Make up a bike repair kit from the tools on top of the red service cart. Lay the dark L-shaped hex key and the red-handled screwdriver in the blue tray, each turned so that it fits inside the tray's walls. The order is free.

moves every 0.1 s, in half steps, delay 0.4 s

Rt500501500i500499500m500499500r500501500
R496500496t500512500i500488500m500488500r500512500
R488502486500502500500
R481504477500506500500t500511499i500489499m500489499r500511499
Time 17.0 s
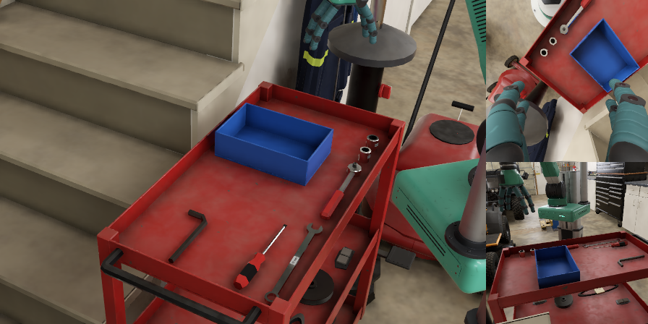C535 R565662606500600500404500471126t518426647i518574647m482574647r482426647e604577546

R475504468500508500500t500507499i500490499m500490499r500510499
R469506463500508500500t500506500i500489500m500489500r500511500
R463506457500508500500t500505500i500488500m500488500r500512500
R459508453500508500500t500506500i500488500m500488500r500512500
R457510452500510500500t500507500i500488500m500488500r500512500
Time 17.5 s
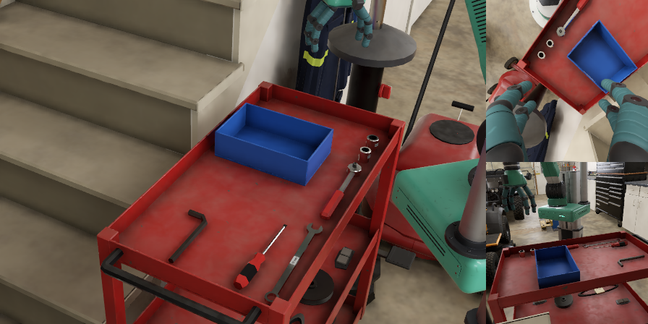C535 R562663603500600500404500473105t518439647i518560647m482560647r482440647e604576545

R454514446500512500500t500508500i500488500m500488500r500512500
R451516444499512501500t500509500i500488500m500488500r500512500
R447518440499514501500t500509500i500488500m500488500r500512500
R447518437500514500500t500509500i500495500m500495500r500505500
R444518434500514500500t500511500i500495500m500495500r500505500
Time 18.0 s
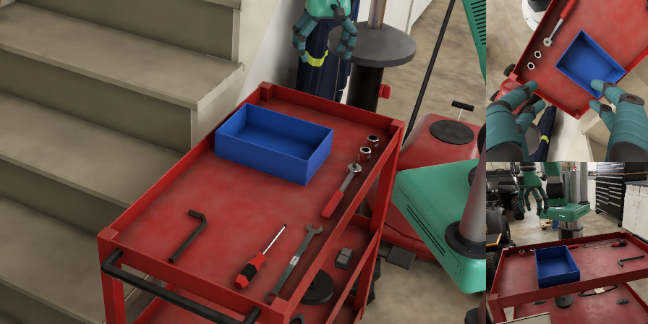C535 R552665592501600500402501481078t518449646i518543647m482543647r482457647e600575539

R440518430499514501500t500512500i500497500m500497500r500504500
R438520426499516501500t500504500i500492499m500492499r500508499
R438522423500516500500t500514497i500475493m500475493r500525493
R438522420500516500500t500506499i500492498m500492498r500508498
R439524419499516501500t500519495i500481493m500481493r500519493
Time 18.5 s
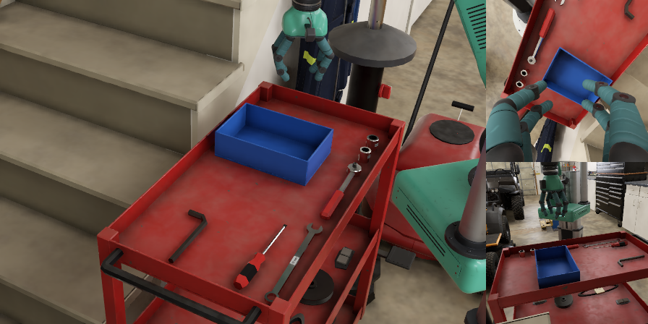C535 R539669575500600500400500494052t518464647i518532647m482532647r482468647e594575533

R441528420499516501500t500496502i500514504m500514504r500486504
R438530423500516500500t500494502
R436532424500516500500
R438536423499516501500i500507501m500507501r500493501
R442538427499516501500
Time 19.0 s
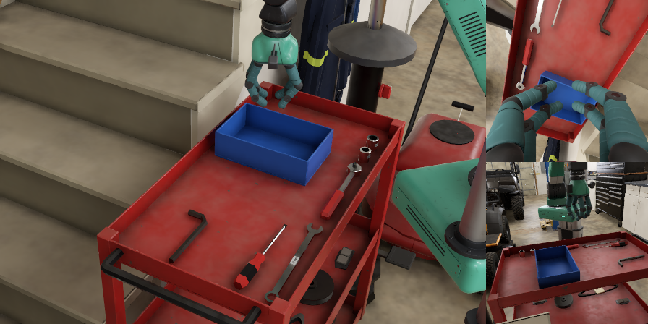C535 R523675555500600500400500508016t518481644i518513642m482513642r482488642e584578526

R444542431499516501500
R445546438500516500500
R448550441500516500500
R453550442499514501500
R457550446500514503500
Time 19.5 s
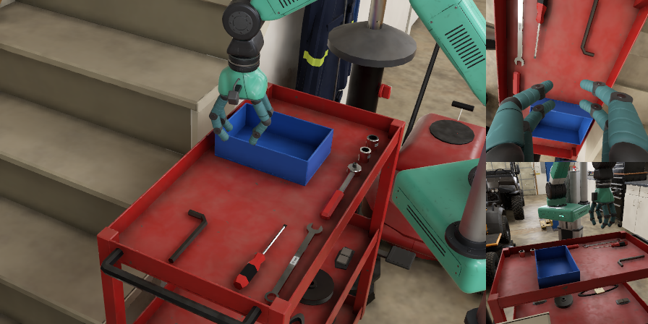C535 R507684535501600500403501523041t518471647i518528647m482528647r482472647e572585519

R463548455500512503500
R466548460500512500500
R472550466500510500500
R476552470500510500500
R484548477499508501500
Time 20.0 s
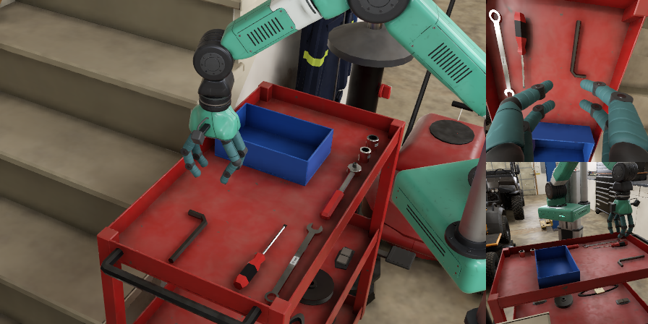C535 R495697520500600500407500536041t518471647i518529647m482529647r482472647e560595512

R487546482499508501500
R490538488499506501500
R493532490500506500500
R496522496
hold
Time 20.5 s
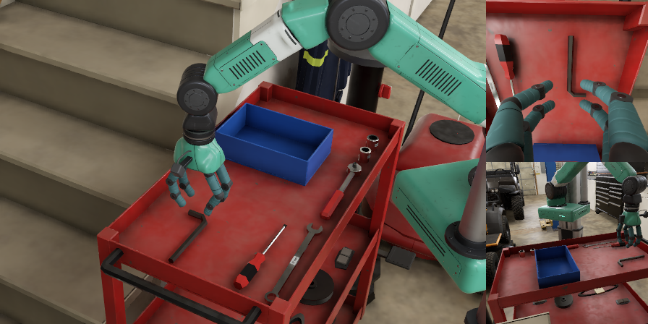C535 R488710512500600500410500544041t518471647i518529647m482529647r482472647e552605508

R500502500
hold
hold
hold
R500504500
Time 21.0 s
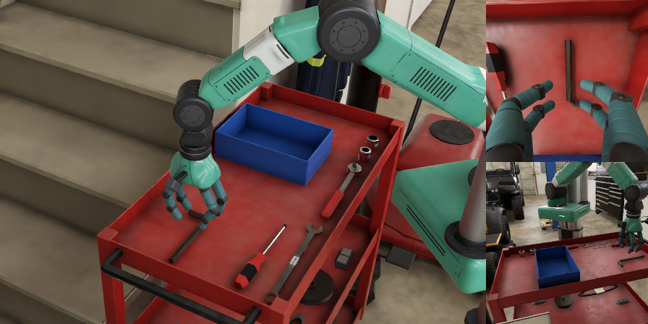C535 R487716511500600500412500547041t518471647i518529647m482529647r482472647e549610507

R499508501
R499512501
R499512504
R500512503
R499512501
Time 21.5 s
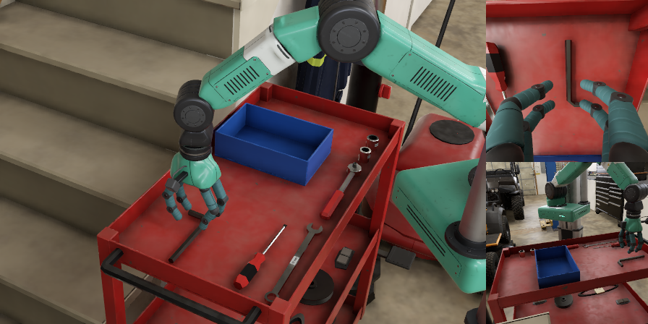C535 R487716511500600500412500547041t518471647i518529647m482529647r482472647e549610507

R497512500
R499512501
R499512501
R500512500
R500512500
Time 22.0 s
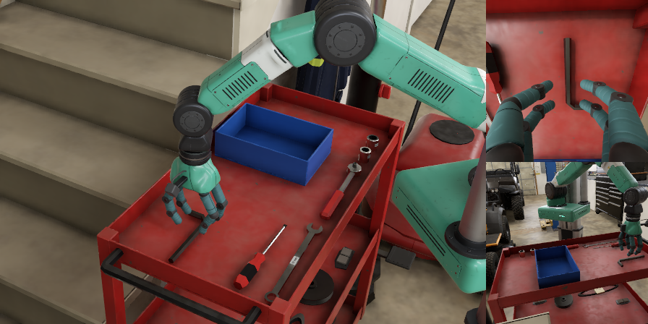C535 R487720511500600500412501547041t518471647i518529647m482529647r482472647e547612507

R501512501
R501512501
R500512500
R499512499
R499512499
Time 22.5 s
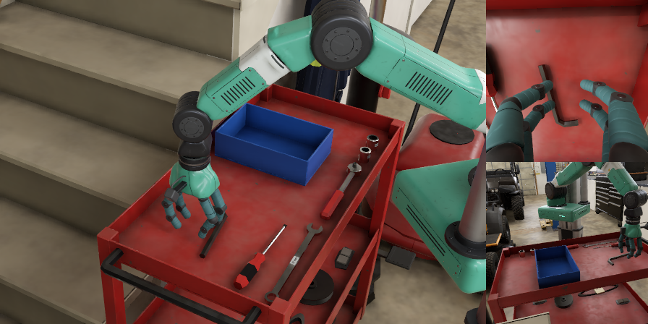C535 R487723511500600500412501547041t518471647i518529647m482529647r482472647e546614507

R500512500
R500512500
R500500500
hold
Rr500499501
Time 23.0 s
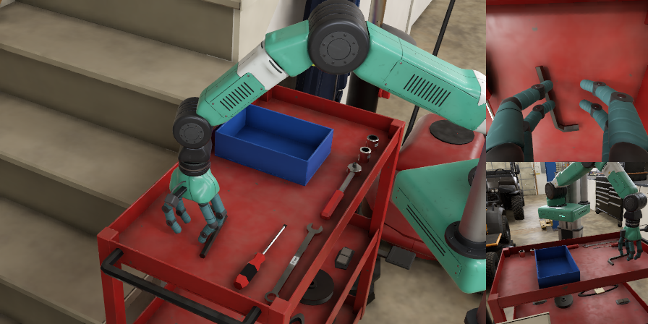C535 R486726511500600500412500547041t518471647i518529647m482529647r482472647e545616507

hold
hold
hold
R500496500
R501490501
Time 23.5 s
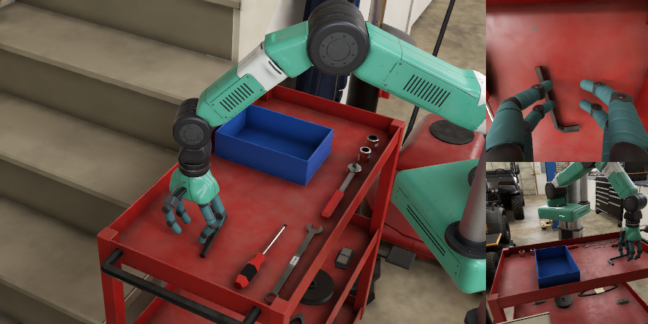C535 R486726511500600500412501547041t518471647i518529647m482529647r482472646e545616507

R504484504
R512482505500498500500
R516482507500494500500
R520484508500490500500
R524490512500490500500
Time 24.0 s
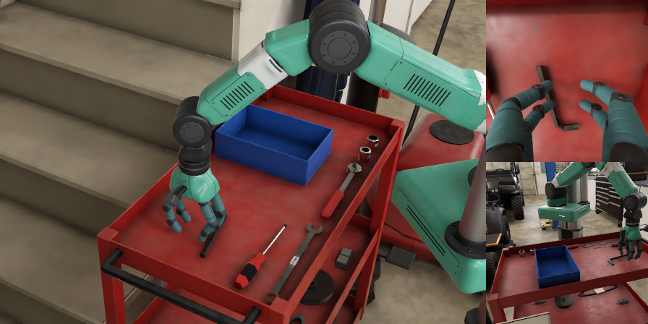C535 R487725511500600500412500547041t518471647i518529647m482529647r482471647e546616507

R526494513500490500500
R529500513500490500500
R524502512500490500500
R522508512500492500500
R516512509500492500500
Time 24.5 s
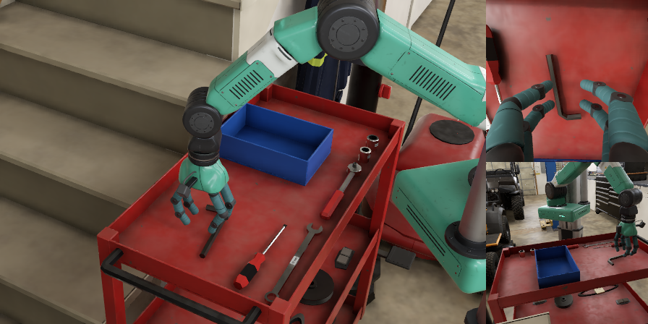C535 R492721514500600500409500541041t518471647i518529647m482529647r482471647e549610509

R512512505
R509512503
hold
hold
hold
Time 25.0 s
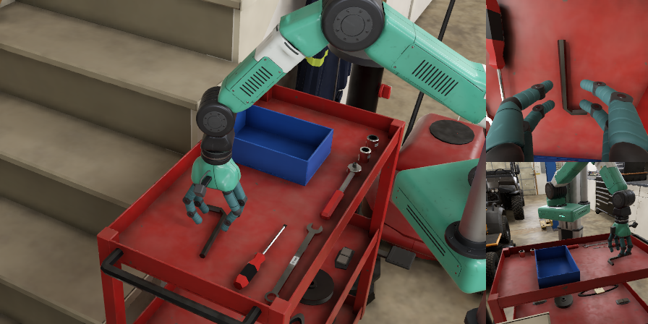C535 R497723517500600500406500533041t518471647i518529647m482529647r482471647e551607511

hold
R500506500
R501510501
R501514501
R500512503
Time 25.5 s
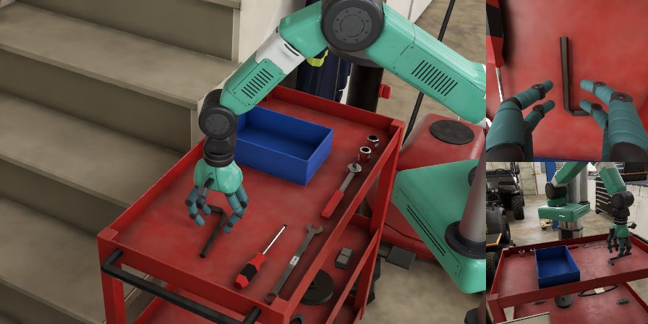C535 R498724517500600500406500533041t518471647i518529647m482529647r482471647e551607511

R500512500
R500510500
R500508500
R500506500
R500506500
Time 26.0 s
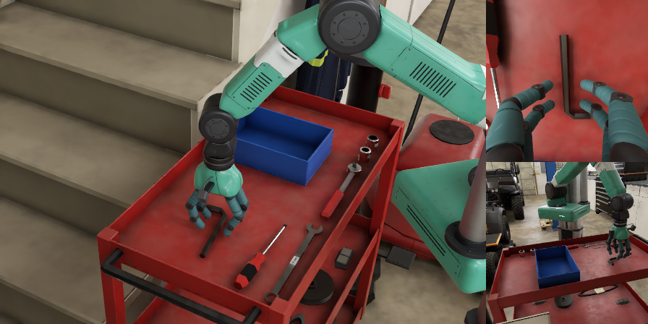C535 R498726517500600500406500533041t518471647i518529647m482529647r482471647e550609511

R500506500
R500504500
R500504500
R500504500
R500504500
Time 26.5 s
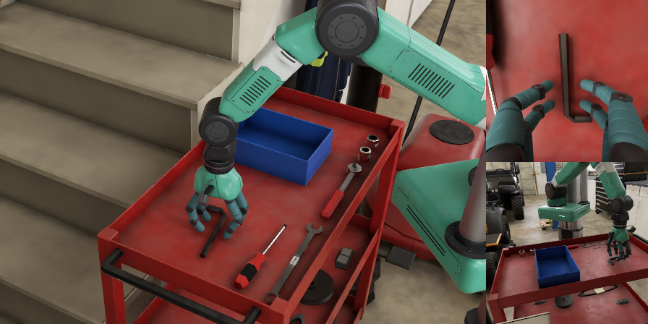C535 R498728517500600500406500533041t518471647i518529647m482529647r482471647e549610511

R500504500
R501506499
R500500500
hold
hold
hold
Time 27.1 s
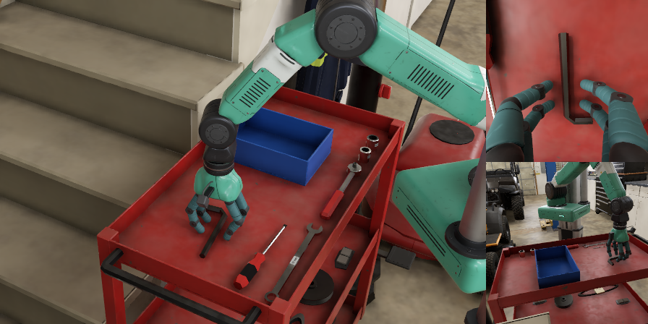C535 R498729517500600500406500533041t518471647i518529647m482529647r482471647e549611511

hold
hold
Rt500505500i500495500m500495500r500506500
R501500499
Rt500505500i500495500m500495500
Rt500505500i500495500m500495500r500506500
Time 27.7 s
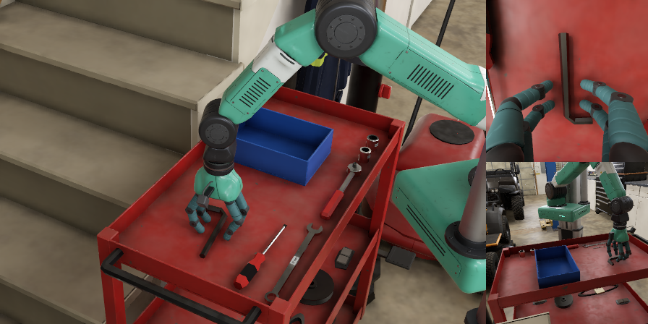C535 R498729517500600500406500533041t518471647i518529647m482529647r482471647e549611511

Rt500505500i500495500m500495500r500506500
Rt500505500i500495500m500495500r500506500
Rt500505500i500495500m500495500r500506500
Rt500505500i500495500m500495500r500506500
Rt500505500i500495500m500495500r500506500
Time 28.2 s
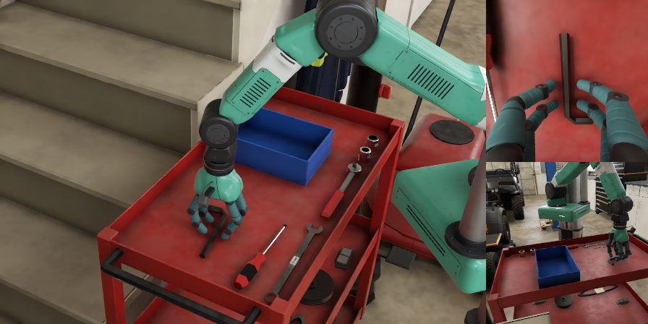C535 R498729517500600500406500533028t518478647i518523647m482523647r482478647e549611511

Rt500505500i500495500m500495500r500506500
Rt500505500i500495500m500495500r500506500
Rt500505500i500495500m500495500r500501500
Rt500504498i500495498m500494498r500507497
Rt500510495i500485493m500485493r500516492
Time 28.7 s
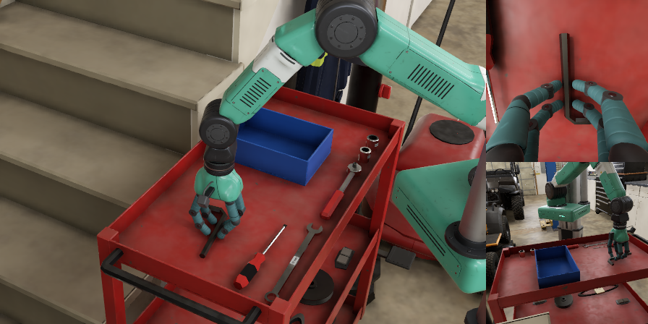C535 R498729517500600500406500533014t518486647i518515647m482515647r482486647e549611511

Rt500517491i500476487m500476487r500526486
Rt500518491i500475487m500474487r500527486
Rm500475487
hold
hold
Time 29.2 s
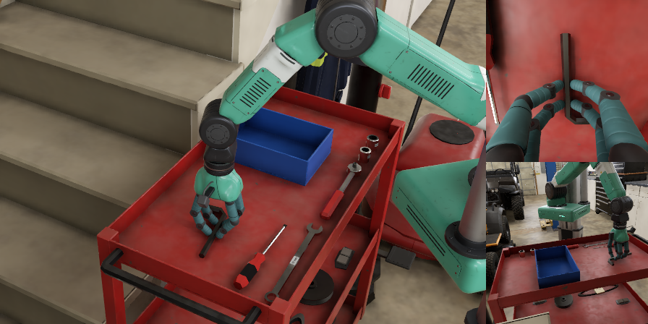C535 R498729517500600500406500533008t518488646i518513646m482513647r482489647e549611511

R499490501
R499480501
R499472501
R502466504
R503460508
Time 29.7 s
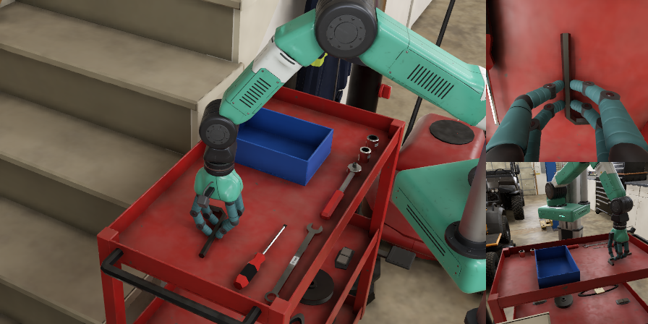C535 R498729517500600500406500533007t518489646i518512646m482513646r482489646e549611511

R505454513
R506452520500494500500
R508452524500488500500
R511452532500482500500
R513452536500480500500
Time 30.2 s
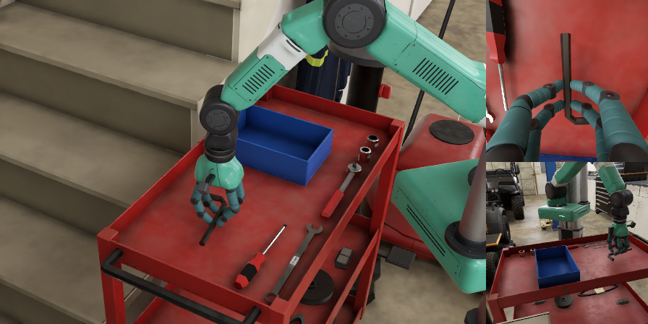C535 R498721518500600500406500533007t518489646i518512646m482513646r482489646e551606512

R517452543501478499500
R519452547501476499500
R520458554500474500500
R522464561500474500500
R525466567500474500500
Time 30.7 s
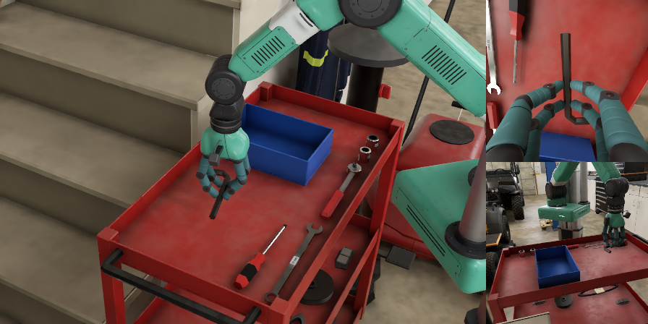C535 R501709526500600500402500521007t518489646i518512646m482513646r482489646e558598515

R526470568500472500500
R525474570500472500500
R522478573501472499500
R522482576501474499500
R524486574500474500500
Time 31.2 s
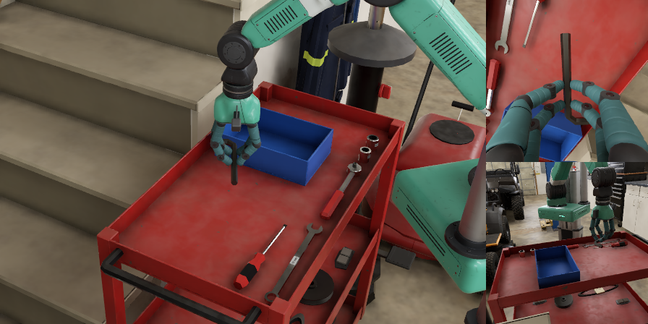C535 R507699541500600500400500497007t518489646i518512646m482513646r482489646e565592522

R525490573500474500500
R527494571500474500500
R528500570500474500500
R528506567500474500500
R523510563501476499500
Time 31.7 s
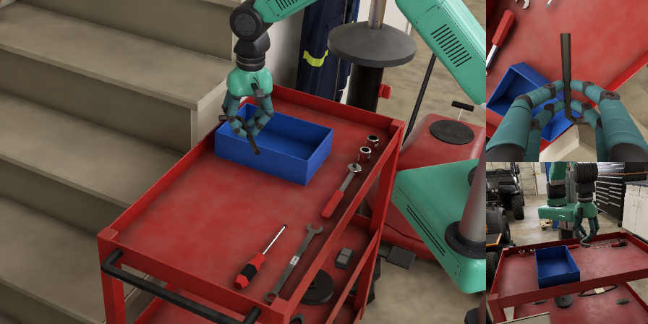C535 R513694560500600499404500473007t518489646i518512646m482513646r482489646e570591531

R521512560503478500500
R520518554501486501500
R517524549500492500500
R513528542
R511530535
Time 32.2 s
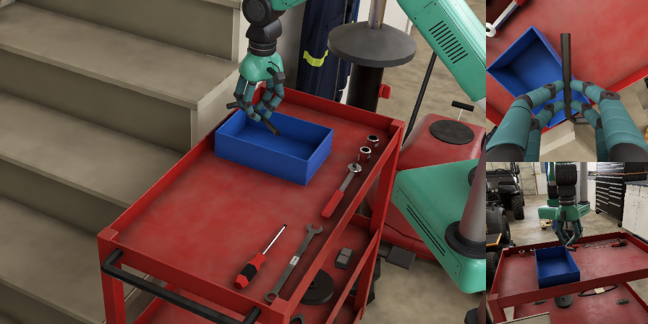C535 R519695578501600500412500452007t518489646i518512646m482513646r482489646e573593541

R509530525
R508530518
R503528511
R502522504
R501512501
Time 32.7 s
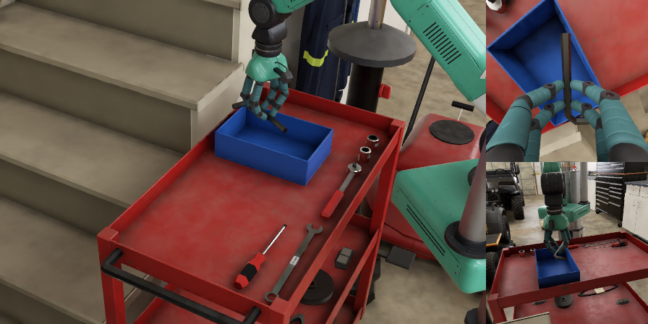C535 R523702589500600500415500447007t518489646i518512646m482513646r482489646e573598549

R500504500
hold
hold
hold
R500500500
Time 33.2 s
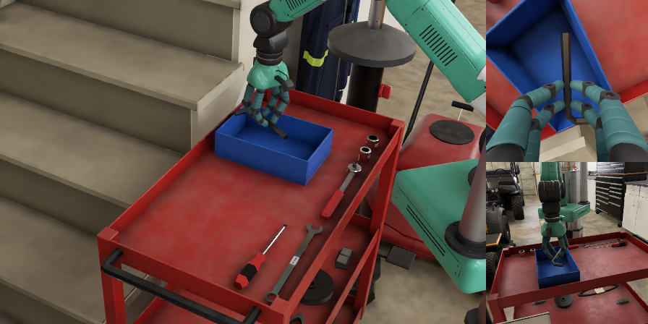C535 R524707591500600500415500447007t518489646i518512646m482513646r482489646e572602552

R501506499
R501510499
R501510499
R500510500
R500512500
R500512500r500525487
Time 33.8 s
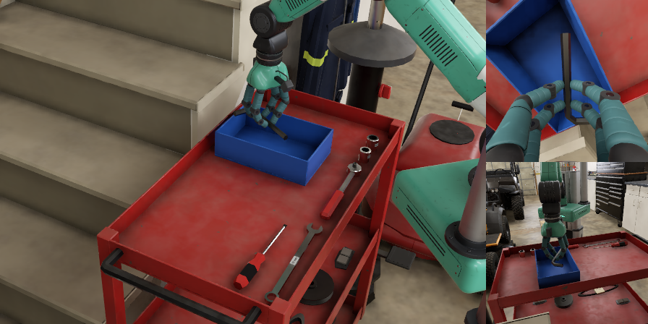C535 R524708591500600500415500447007t518489646i518512646m482513646r482489646e572602552

R500510500
R500510500
R500512500
R500512500
R500510500
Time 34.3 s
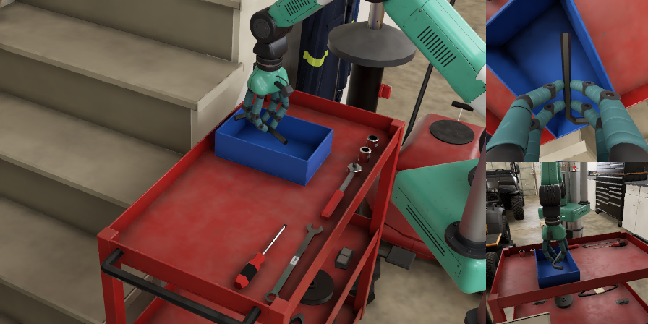C535 R524711591500600500415500447007t518489646i518512646m482513646r482489646e571603552

R500510500
R500512500
R500512500
R500510500
R500510500
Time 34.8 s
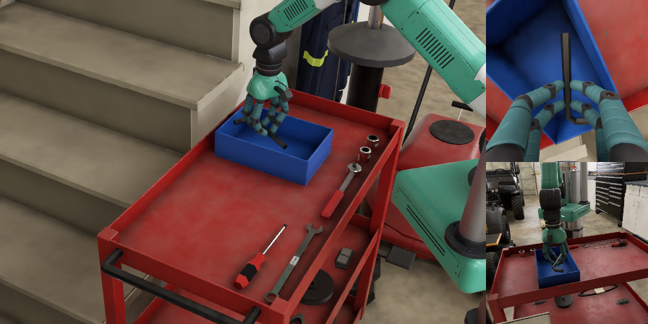C535 R524714591500600500415500447007t518489646i518512646m482513646r482489646e570605553

R500512500
R500512500
R500510500
R501510499
R501510499
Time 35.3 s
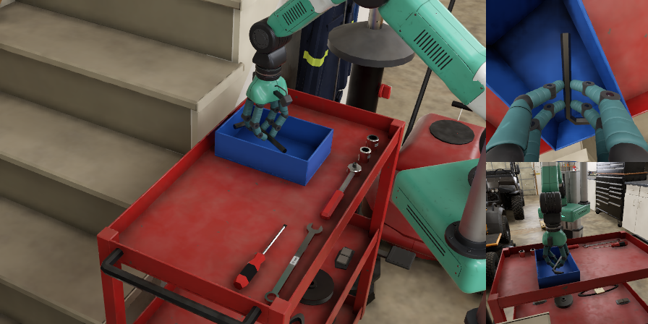C535 R524717591500600500415500447007t518489646i518512646m482513646r482489646e569607554

R500512500
R500512500
R500512500
R500510500
R501510501
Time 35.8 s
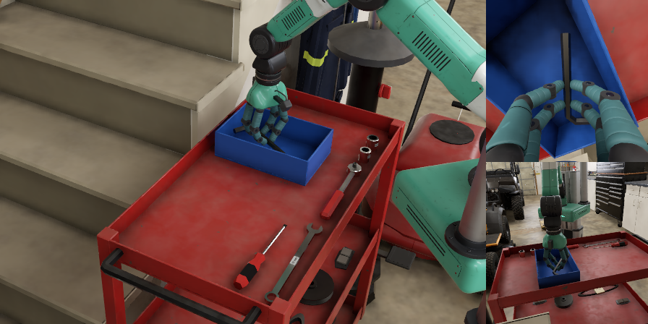C535 R524720591500600500415500447007t518489646i518512646m482513646r482489646e568608554

R501512501
R500512500
R500512500
R500510500
R500508500
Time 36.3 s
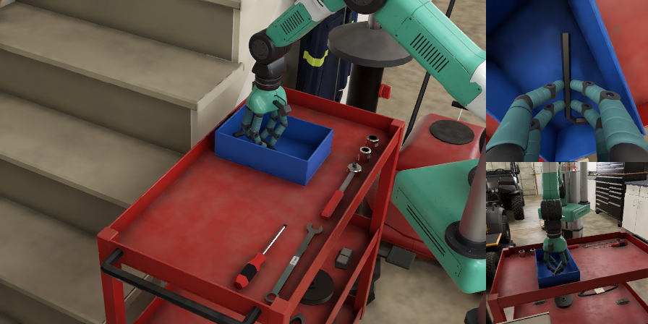C535 R524723591500600500415500447007t518489646i518512646m482513646r482489646e568610555

R500506500
R499504499
R500504500
hold
R500502500
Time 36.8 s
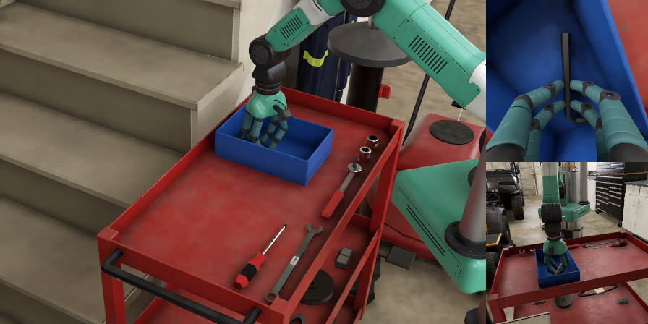C535 R524726591500600500415500447007t518489646i518512646m482513646r482489646e567612556

R499502499
R499504499
R500504500
R501504501
hold
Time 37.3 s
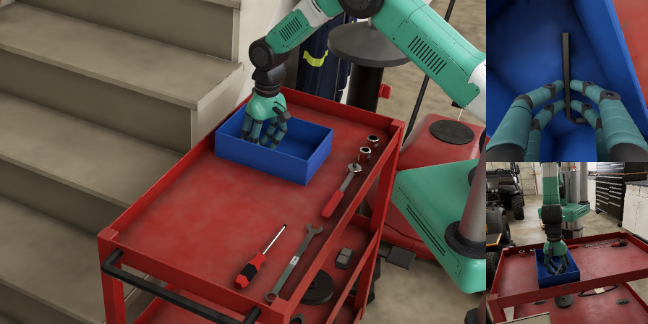C535 R524727591500600500415500447007t518489646i518512646m482513646r482489646e567613556

R500500500
hold
hold
hold
hold
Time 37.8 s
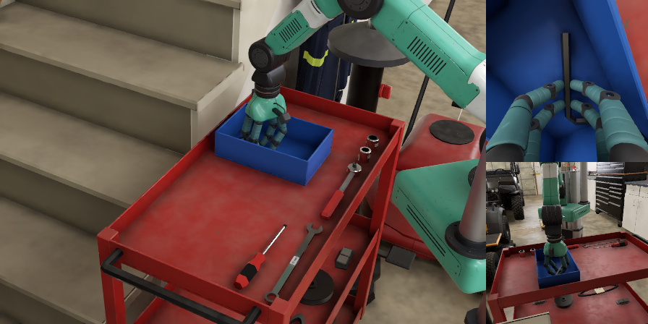C535 R524728591500600500415500447007t518489646i518512646m482513646r482489646e566613556

hold
Rt500516492i500476488r500523489
Rt500508497i500488495m500488495r500512495
Rt500499500i500500501m500500501r500500501
Rt500498500i500502500m500502500r500498500
Rt500496500i500504500m500504500r500496500
